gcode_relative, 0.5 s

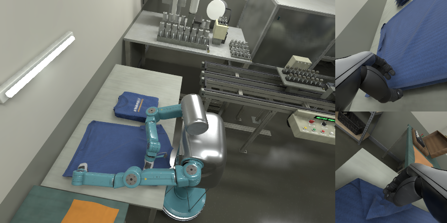R 325 190 62, 0 0 -100, 18 98 0, 0, tips 14 42 123, 22 50 125, 3 51 125. L 706 243 36, 2 1 -100, -51 86 0, 38, tips 15 -21 124, 21 -74 125, 4 -73 126. Base. Camera 267 682 1219, 1 -69 -73, -98 -15 13

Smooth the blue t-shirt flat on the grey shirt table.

T1 G91 G1 X16.7 Y-3.0 Z-1.5 A0.2 B0.0 C-13.6 S46.1
T1 M100 (thumb) -0.1 -24.8 1.4
T1 M100 (index) -0.5 24.3 1.0
T1 M100 (middle) 1.0 22.6 -0.1
T2 G91 G1 X-6.6 Y-1.2 Z-0.5 A-0.3 B0.2 C1.5 S37.7
